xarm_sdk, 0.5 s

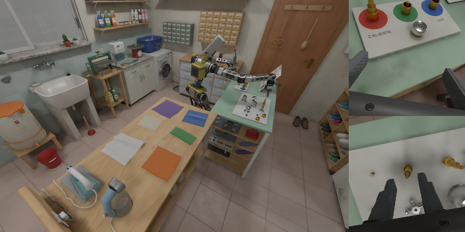R 312 -744 978, 8 -15 -99, -90 -45 0, 33. L 519 -142 952, -11 -77 -63, -99 14 0, 110. Base. Camera -1332 -1322 1797, 44 64 -63, 83 -56 1
right.set_servo_cartesian([311.8, -743.6, 977.6, -179.9, -9.8, -63.6])
right.set_gripper_position(252)
left.set_servo_cartesian([519.2, -141.8, 951.7, -179.9, -50.9, -98.4])
left.set_gripper_position(850)
base.move(0.0, 0.0, 0.0)

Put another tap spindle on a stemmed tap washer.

right.set_servo_cartesian([312.4, -745.0, 924.4, -180.1, -9.8, -63.5])
left.set_servo_cartesian([519.2, -141.8, 951.7, -179.9, -51.0, -98.4])
